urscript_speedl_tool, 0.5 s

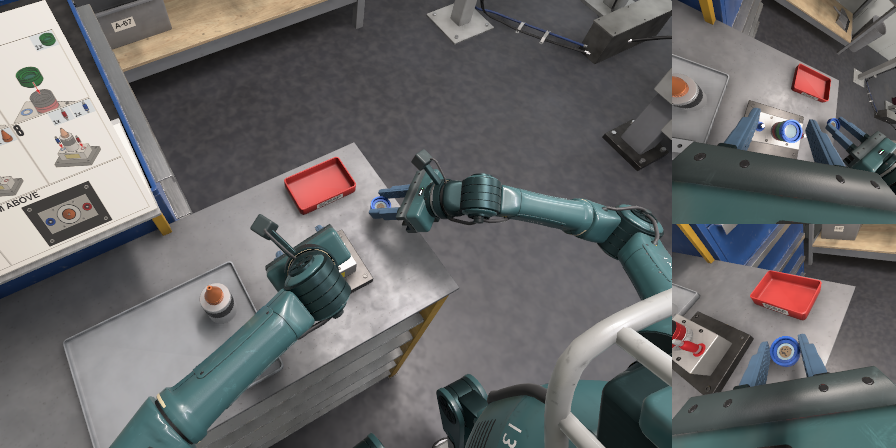R 103 785 471, -70 64 31, 42 1 91, 39. L -42 679 328, -15 76 63, 83 -25 50, 64. Base. Camera 845, 2 88 48, 100 -2 0

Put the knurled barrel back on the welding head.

speedl(in_tool([0.000, 0.000, 0.000, 0.00, 0.00, 0.00]), a=5) # right
rq_move(172) # right
speedl(in_tool([0.053, -0.145, 0.000, 0.59, -0.40, -1.99]), a=5) # left
rq_move(106) # left
set_base([0.000, 0.000, 0.000])
